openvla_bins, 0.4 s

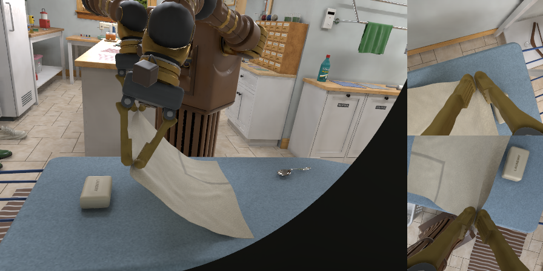R -159 -70 664, 4 100 8, -97 6 -23, 1. L -105 35 416, -26 96 -4, -92 -26 -29, 2. Camera 1235, 12 -92 -37

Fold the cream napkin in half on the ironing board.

124 116 122 128 128 129 0 125 116 122 125 127 130 0
